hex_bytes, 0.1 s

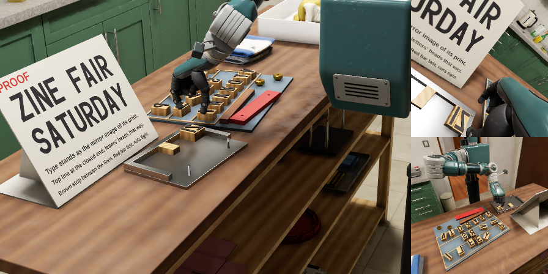R -60 586 1459, 0 100 0, -84 0 55, 31, tips 15 15 124, 15 79 125, 6 44 74, -10 42 64, -21 39 59. Base. Camera 664, -2 41 91, 100 5 0

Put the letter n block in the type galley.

71A8287FC8008017C0AE9800800800800800800800800800800800800800800800800800800
